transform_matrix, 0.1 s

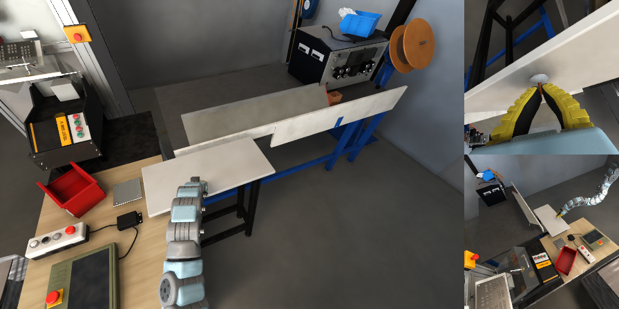R 814 -92 29, 66 -24 -71, 34 94 0, 2. Base. Camera 293 -31 768, 62 -26 -74, -39 -92 0
matrix: -0.667 0.339 0.664 0.814 0.242 0.941 -0.238 -0.092 -0.705 0.002 -0.709 0.029; gripper: 0.002
base: 0.000 0.000 0.000

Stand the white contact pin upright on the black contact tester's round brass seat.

matrix: -0.667 0.338 0.664 0.815 0.241 0.941 -0.237 -0.092 -0.705 0.002 -0.709 0.038; gripper: 0.000
